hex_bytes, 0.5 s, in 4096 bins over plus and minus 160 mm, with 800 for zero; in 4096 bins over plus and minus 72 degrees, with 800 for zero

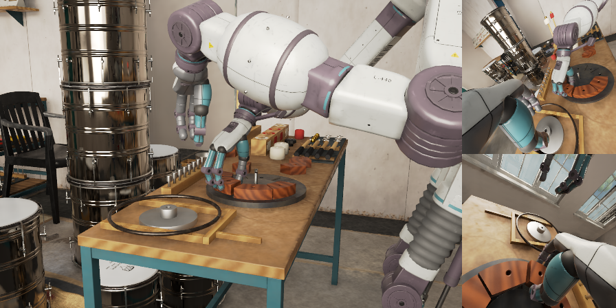R -3 339 1173, 0 100 0, -78 0 -63, 46, tips 21 25 153, 29 91 154, 5 92 154. L -80 175 972, 0 100 0, 33 0 -94, 50, tips 21 -23 153, 29 -93 154, 6 -93 154. Camera 390, 0 22 98, 100 -1 0

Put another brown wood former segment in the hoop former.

7FC7F384F800800800BDB8008008008008008008008008008017FF800800800800944800800800800800800800800800
